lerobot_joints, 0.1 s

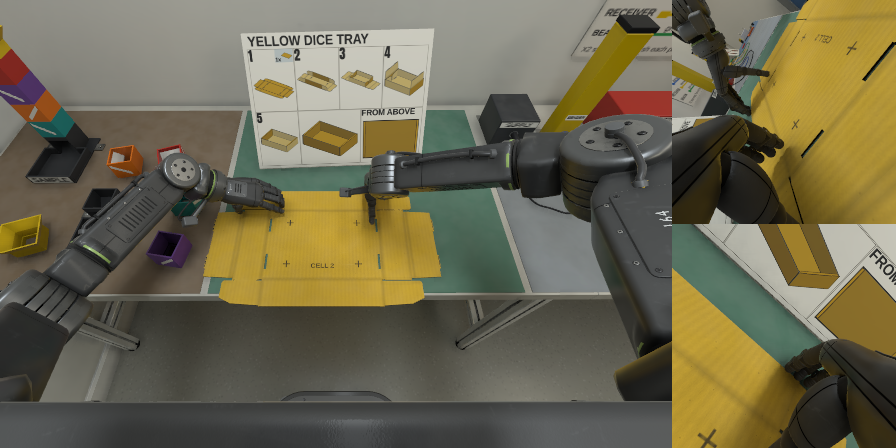R joints 80 22 -118 83 45 -50 88, 569 -81 817, -11 0 -99, 99 0 -11, 81, tips 12 -11 103, 17 90 104, 3 91 104, -10 90 102, -24 88 86. L joints 35 37 -43 74 91 -59 -87, 549 176 818, 26 -12 -96, 0 99 -13, 81, tips 11 11 103, 18 -89 104, 4 -89 106, -11 -90 102, -24 -88 86. Torso joints 769. Base. Head 0 57. Camera 128 0 1425, 53 0 -85, 0 -100 0
{"right_j1.pos": 80.0, "right_j2.pos": 22.4, "right_j3.pos": -118.0, "right_j4.pos": 83.3, "right_j5.pos": 45.5, "right_j6.pos": -49.8, "right_j7.pos": 88.1, "right_grip.pos": 100, "right_thumb_x.pos": 12.2, "right_thumb_y.pos": -10.8, "right_thumb_z.pos": 103.0, "right_index_x.pos": 17.3, "right_index_y.pos": 89.6, "right_index_z.pos": 103.8, "right_middle_x.pos": 2.9, "right_middle_y.pos": 90.7, "right_middle_z.pos": 104.4, "right_ring_x.pos": -10.5, "right_ring_y.pos": 90.0, "right_ring_z.pos": 102.1, "right_little_x.pos": -23.6, "right_little_y.pos": 87.9, "right_little_z.pos": 85.7, "left_j1.pos": 34.9, "left_j2.pos": 36.7, "left_j3.pos": -42.9, "left_j4.pos": 74.0, "left_j5.pos": 90.7, "left_j6.pos": -59.3, "left_j7.pos": -87.3, "left_grip.pos": 100, "left_thumb_x.pos": 11.2, "left_thumb_y.pos": 10.7, "left_thumb_z.pos": 103.0, "left_index_x.pos": 17.7, "left_index_y.pos": -89.1, "left_index_z.pos": 104.2, "left_middle_x.pos": 3.7, "left_middle_y.pos": -89.1, "left_middle_z.pos": 105.7, "left_ring_x.pos": -10.6, "left_ring_y.pos": -90.1, "left_ring_z.pos": 102.1, "left_little_x.pos": -23.7, "left_little_y.pos": -87.9, "left_little_z.pos": 85.7, "t1.pos": 768.7, "forward.pos": 0.0, "left.pos": 0.0, "turn_left.pos": 0.0, "pan.pos": 0.0, "tilt.pos": 57.4}

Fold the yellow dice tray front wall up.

{"right_j1.pos": 80.3, "right_j2.pos": 22.9, "right_j3.pos": -118.0, "right_j4.pos": 84.7, "right_j5.pos": 44.8, "right_j6.pos": -50.5, "right_j7.pos": 88.9, "right_grip.pos": 100, "right_thumb_x.pos": 12.2, "right_thumb_y.pos": -10.3, "right_thumb_z.pos": 103.5, "right_index_x.pos": 17.1, "right_index_y.pos": 89.6, "right_index_z.pos": 104.0, "right_middle_x.pos": 3.6, "right_middle_y.pos": 88.7, "right_middle_z.pos": 105.5, "right_ring_x.pos": -10.6, "right_ring_y.pos": 90.2, "right_ring_z.pos": 101.6, "right_little_x.pos": -23.8, "right_little_y.pos": 88.5, "right_little_z.pos": 85.6, "left_j1.pos": 34.1, "left_j2.pos": 37.2, "left_j3.pos": -42.6, "left_j4.pos": 75.0, "left_j5.pos": 91.0, "left_j6.pos": -58.9, "left_j7.pos": -87.3, "left_grip.pos": 100, "left_thumb_x.pos": 15.9, "left_thumb_y.pos": 7.5, "left_thumb_z.pos": 104.2, "left_index_x.pos": 17.7, "left_index_y.pos": -89.1, "left_index_z.pos": 104.2, "left_middle_x.pos": 3.7, "left_middle_y.pos": -88.8, "left_middle_z.pos": 105.5, "left_ring_x.pos": -10.6, "left_ring_y.pos": -90.1, "left_ring_z.pos": 102.1, "left_little_x.pos": -23.7, "left_little_y.pos": -87.9, "left_little_z.pos": 85.7, "t1.pos": 768.4, "forward.pos": -28.7, "left.pos": 0.0, "turn_left.pos": 0.0, "pan.pos": 0.0, "tilt.pos": 57.3}
